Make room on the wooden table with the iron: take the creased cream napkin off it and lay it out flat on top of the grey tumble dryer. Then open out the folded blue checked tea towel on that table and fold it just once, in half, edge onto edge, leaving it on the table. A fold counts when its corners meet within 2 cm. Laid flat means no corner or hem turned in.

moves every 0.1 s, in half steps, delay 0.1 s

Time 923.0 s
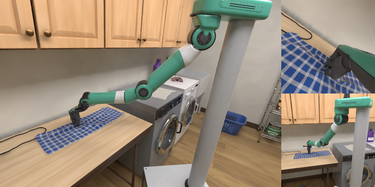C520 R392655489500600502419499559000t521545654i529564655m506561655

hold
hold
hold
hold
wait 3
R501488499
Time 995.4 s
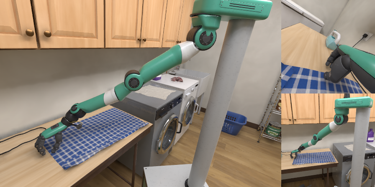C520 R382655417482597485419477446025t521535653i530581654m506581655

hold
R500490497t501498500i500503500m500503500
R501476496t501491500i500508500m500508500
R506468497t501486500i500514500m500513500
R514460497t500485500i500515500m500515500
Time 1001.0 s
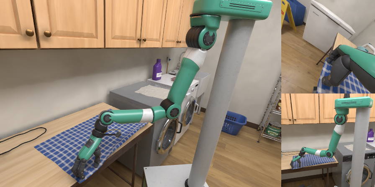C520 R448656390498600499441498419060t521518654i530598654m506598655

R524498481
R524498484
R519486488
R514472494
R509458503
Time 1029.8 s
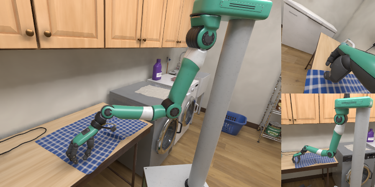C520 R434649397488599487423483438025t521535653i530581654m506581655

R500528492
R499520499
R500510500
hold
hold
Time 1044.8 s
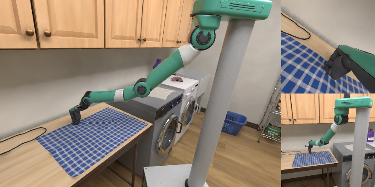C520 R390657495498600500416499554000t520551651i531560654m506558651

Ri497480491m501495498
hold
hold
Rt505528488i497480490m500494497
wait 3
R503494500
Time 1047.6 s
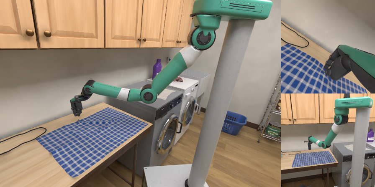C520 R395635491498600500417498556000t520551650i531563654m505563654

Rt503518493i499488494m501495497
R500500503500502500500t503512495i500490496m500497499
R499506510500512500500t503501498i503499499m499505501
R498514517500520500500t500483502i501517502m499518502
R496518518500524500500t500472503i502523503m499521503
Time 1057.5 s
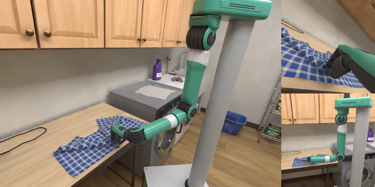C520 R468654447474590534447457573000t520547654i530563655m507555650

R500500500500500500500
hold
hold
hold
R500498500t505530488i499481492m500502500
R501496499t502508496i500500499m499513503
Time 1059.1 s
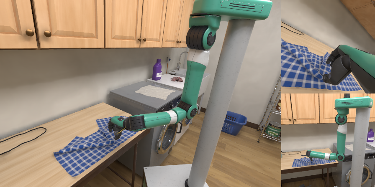C520 R465636445482595525444469577043t521526653i530589654m506590655

R418468502486502489500
R407486505487502490500
R401496506487504490500
R401500508486504492500
R404502511487502493500
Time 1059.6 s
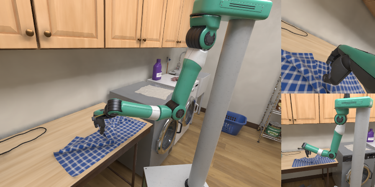C520 R440632447493599511444487582042t521526653i530589654m506590655

R408506513489500495500
R410512514490500496500
R416516517491500497500
R420518518493500499500
R427520519493500499500
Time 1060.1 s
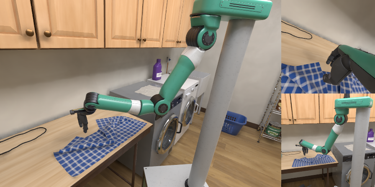C520 R416636451498600502444497583042t521526653i530589654m506590655

R442516514496500499500
R461512510497500500500
R480508503
hold
hold
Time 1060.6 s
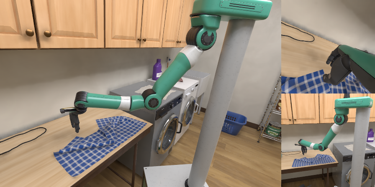C520 R407638454500600499444500583042t521526653i530589654m506590655

R500504500500490500500t500502500i500498500m500498500
R500508500500480500500t500504500
R500512500501476501500t500501500i500499500
R500514500500472503500
R499514501499468501500t500499500
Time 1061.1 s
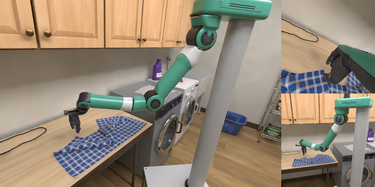C520 R407641453499600500430500571039t521528653i530588654m506588655

R500512503500468500500
R500512503500468500500
R500512500499468501500
R499514501499470501500
R499514501499470501500
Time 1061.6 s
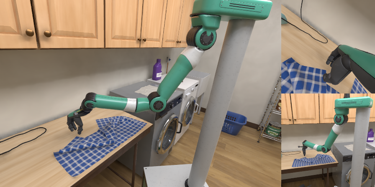C520 R406644454499600499411500546039t521528653i530588654m506588655

R499514501500470500500
R499514501500470500500
R500510500499474501500
R501508501499480501500
hold
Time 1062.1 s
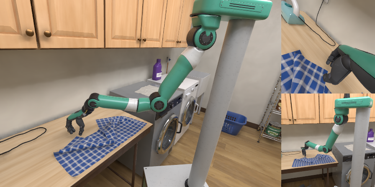C520 R406648454499600499402499522039t521528653i530588654m506588655

R500502500500498500500
R500500500
hold
R500502500
R506514505499500499500
R509526511500502497500
R507528510500502497500
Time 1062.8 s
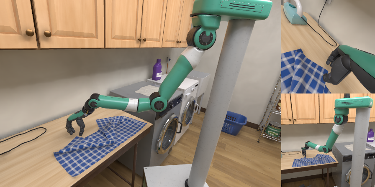C520 R407650455500600499402500521039t521528653i530588654m506588655

R506524505
R503520503
R501518501
R500510500
hold
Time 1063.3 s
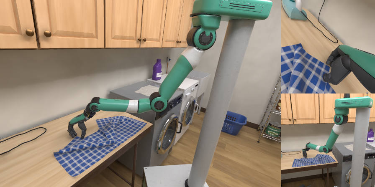C520 R408656456501600499402501522039t521528653i530588654m506588655

hold
hold
R500504500
hold
hold
R501506499
Rt500501500
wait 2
R501506501500500500500
R501508501500500497500
R500508500498500496500
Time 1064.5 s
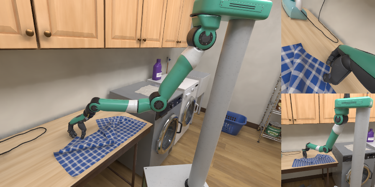C520 R408656456502600498402503522039t521528653i530588654m506588655

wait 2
Rm500501500
hold
Ri500501501m500502500
hold
R504506498t500505500i500496500m500496500
R507506498i500495500
R510508498t500505500
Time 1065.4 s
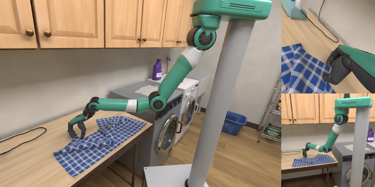C520 R408656456502600498402503522036t521530653i530586655m506586654

R510508498t500505500i500495500m500495500
R508506497501500499500t500504500i500495500
R508508497t500504500i500494500m500495500
R510508498t500504500i500494500m500495500
R510508498t500504500i500494500m500495500
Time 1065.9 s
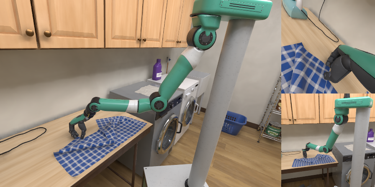C520 R409656456503600498402503522023t521536653i530579655m506579654

R510508498t500504500i500494500m500495500
R510508498t500504500i500493500m500495500
R510508498t500504500i500493499m500495500
R510508498t500504500i500493499m500495500
R510508498t500504500i500493499m500495500
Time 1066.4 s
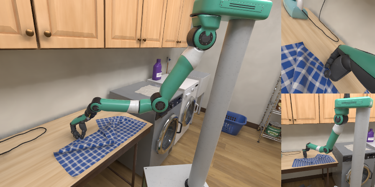C520 R411656455503600498402503522007t521543653i530569655m506572654

R507508498t500503500i500495500m500495500
R506508500t500503500i500495500m500495500
Rt500503500i500494499m500495500
Rt500504500i500495499m500494499
Rt501505499i500493498m500497499
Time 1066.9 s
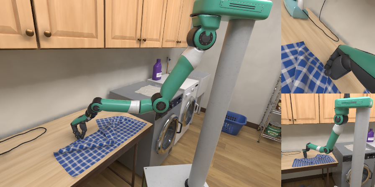C520 R412656455503600498402503522000t521546653i530565656m506565655

Rt502518494i499484494m501493496
Rt504530488i498476490m501489494
Rt504534485i498474488m501488494
hold
hold
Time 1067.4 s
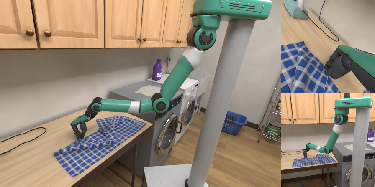C520 R412656455503600498402503522000t520547653i530562655m505562654

hold
hold
R507492498
R513476493
R519462482501508501500
R526456472500516503500
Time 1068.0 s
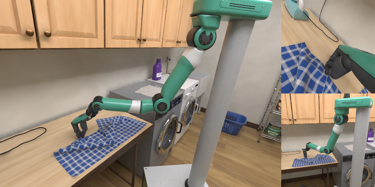C520 R414651453503600498403503524000t519548653i530562655m505562654

R533454462500520503500
R537458461501522501500
R529466467501520501500
R521478478501514501500
R510488490
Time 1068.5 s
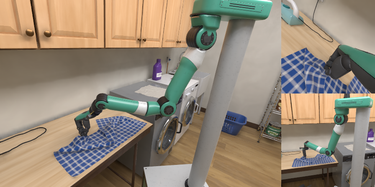C520 R422641444499600499409500541000t519548653i530562655m505561654

hold
R499500499
hold
hold
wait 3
R500500500500502500500
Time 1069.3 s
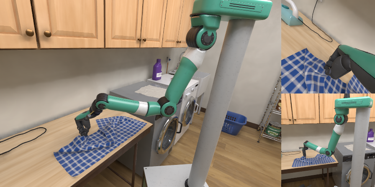C520 R422641444500600499409500541000t519548653i530562655m505561654

R503498497
R511492483500506500500
R520484464500512500500
R530478445500518500500
R533476433500522500500
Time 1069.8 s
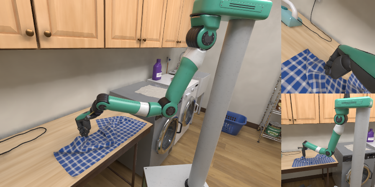C520 R427638436499600499413500550000t519548653i530562655m505561654

R535484425500524497500
R533492421500524497500
R529504420500524500500
R525516421500524500500
R521526426500524497500
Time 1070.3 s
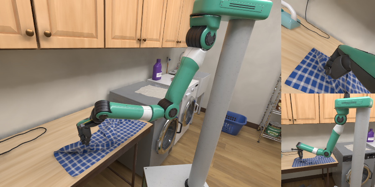C520 R435637415499600499427500568000t520548653i530562655m505561654

R514532430500522497500
R507538440500522500500
R504542449500522500500
R499542458499520499500
R496542463499518499500
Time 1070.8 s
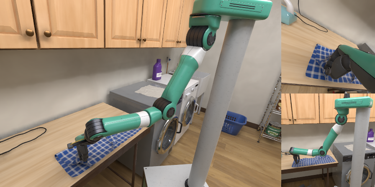C520 R437648399500600500443500582000t520548653i530562655m505561654

R495538470500516500500
R495528479499514501500
R498514490
hold
hold
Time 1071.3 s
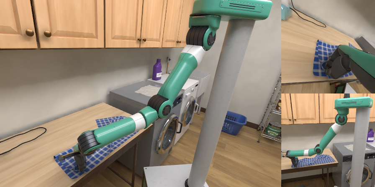C520 R436655394499600499452500588000t520548653i530562655m505561654

hold
R496500499t505531486i498478489m501492495
R493498499t504518493i499491496m501501498
R491496497t502495499i500512501m500517501
R490494496t501480501i499525500m501524502
R491488495t503477501i499525499m500519500
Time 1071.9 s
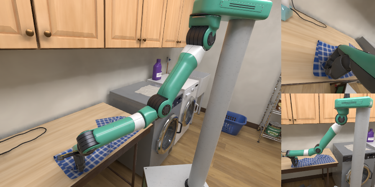C520 R434654393499600499451501587001t520548652i530567655m506571654

R491484495t501482501m500513500
R490476490t500493500i500506500
R490468490t500499500
R491460492501498499500
R493456499
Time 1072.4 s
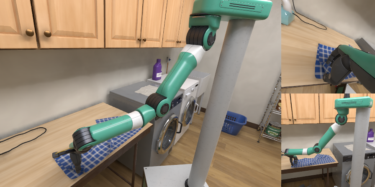C520 R432648391499600499451500587041t522527653i530589655m506588654

R490442507501496499500
R489432520501492499500
R489440547501490499500
R492456575501490499500
R496476595500490500500
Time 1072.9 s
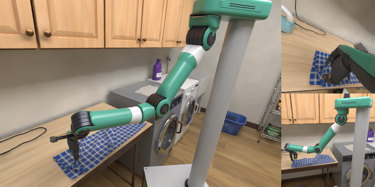C520 R429632399500600500446500584040t522527653i530589655m506588654

R497490602500492500500
R499494606500492500500
R499494606501492501500
R499494606503492500500
R497494605501492499500
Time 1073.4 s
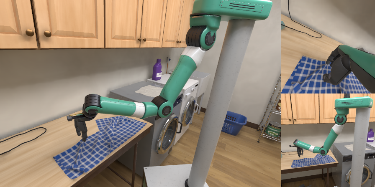C520 R429628427500600500439500579040t522527653i530589655m506588654

R497496602500492500500
R497500599501492501500
R497502599501494501500
R499504598501494501500
R497506596501494501500
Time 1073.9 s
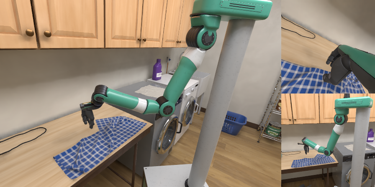C520 R428628456500600500433501574040t522527653i530589655m506588654

R498510595500496500500
R497512593500496500500
R497514591501494501500
R500516591501496501500
R500514591501496501500
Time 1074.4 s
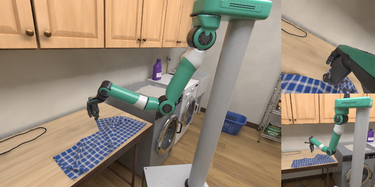C520 R428631482500600499429501570040t522527653i530589655m506588654

R497514591501494501500
R497514591
R498514586501496501500
R498512581500496503500
R499508565499496501500
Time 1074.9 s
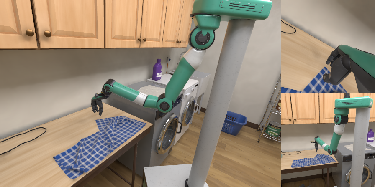C520 R428636507500600499426500567040t522527653i530589655m506588654

R500504544
R499502521
hold
hold
hold
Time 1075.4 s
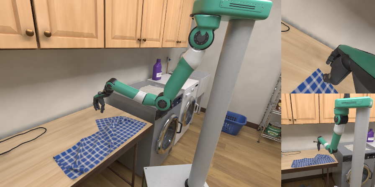C520 R428636515499600499425501566040t522527653i530589655m506588654

R499510499500510500500
R497522497500520500500
R496528496501526499500
R496530496501530499500
R494532495500530500500
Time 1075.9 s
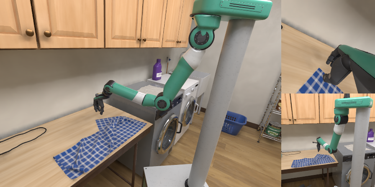C520 R427641515500600499436501577040t522527653i530589655m506588654

R494532495500530500500
R497528494500526500500
R497520497500520500500
R499512499500512500500
hold
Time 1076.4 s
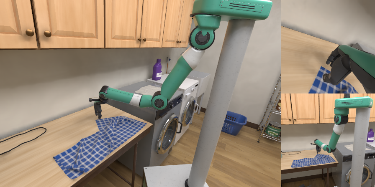C520 R426649514500600499457501590040t522527653i530589655m506588654

hold
hold
R496512493503498497500
R491526486505500494500
R491526489504500496500
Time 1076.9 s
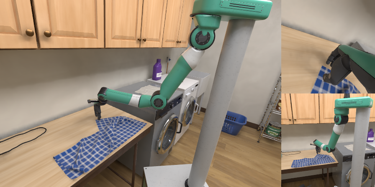C520 R425652512502600501457500590040t522527653i530589655m506588654

R497520494503500497500
R501518499
R499516499
R500510500
hold
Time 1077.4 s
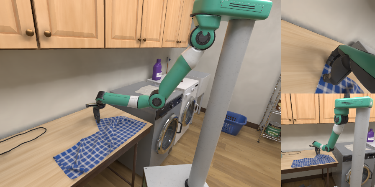C520 R425656512503600502457500590040t521527653i530588655m506588654

hold
hold
R500506500496500499500
hold
Ri501500500
R501506499
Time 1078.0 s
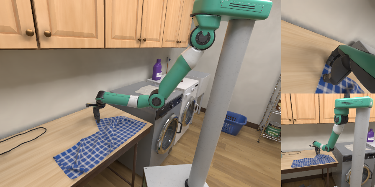C520 R424656512503600501457501590040t521527653i530588654m506588654

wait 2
Rt500505500i500496500m500495500
R503506494
R504506493m500495500
R505506491t500504500i500495500m500495500
R505506491t500504500i500495500m500495500
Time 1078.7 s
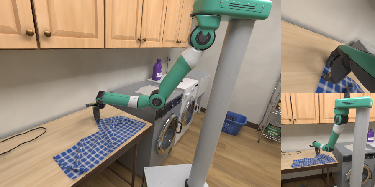C520 R425656511503600501457501590031t521532653i530585655m506582655

R507506493i500495500m500495500
R505506494t500504500i500494500m500495500
R507508493i500494500m500495500
R507508493t500504500i500493500m500495500
R507508493t500504500i500493499m500495500
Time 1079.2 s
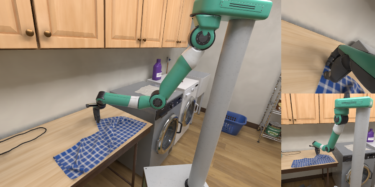C520 R425656510503600501457500590019t522538653i530580655m506574655

R507508490t500504500i500492499m500495500
R507508490t500504500i500492499m500495500
R507508493t500504500m500494500
R505508494t500504500i500494500m500494500
R505508494t500504500i500494500m500494500
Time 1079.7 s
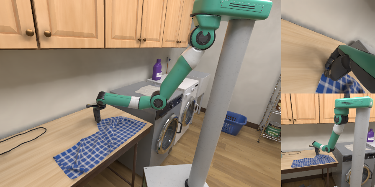C520 R426656508503600501457501590005t522544653i530572655m506566655

Rt500504500i500494500m500494500
Rt500504500i500492499
Rt500505500i500492499
Rt499505500i500492499
Rt500506500
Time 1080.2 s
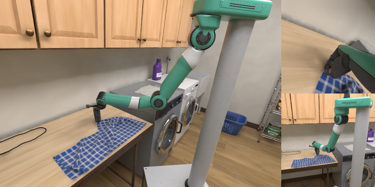C520 R426656508503600500457501590000t522548654i530564655m506560655

Rt500507500
Rt501508497i500494498m500498498
Rt502520492i499486495m501494497
Rt504532485i498477490m501490494
R503506500t505533485i498476489m501490495
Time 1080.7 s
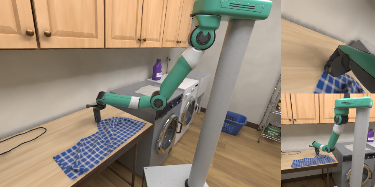C520 R426656508503600500457501590000t520552653i531562655m506558653

hold
hold
Rt506532485
R503496500
R506480500
R506468497
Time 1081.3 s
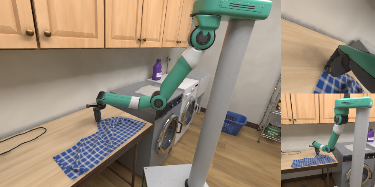C520 R427655507504600500457501590000t519553653i529562655m505557653

R503464497
R501474499
R501488499
hold
R500500500t502499500i501502500m501507501
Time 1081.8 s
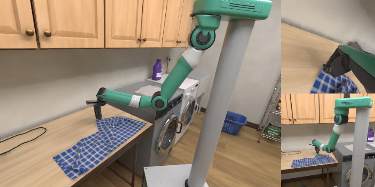C520 R427649507504600500457501590000t519553653i529562655m505557653

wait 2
Rt502505498i500496498m500501500
Rt502509497i499493497m500498499
Rt502505498i499496498m500499499
Rt501501500i500499500m501500500
hold
R507494498500494500500t501502499i500498499
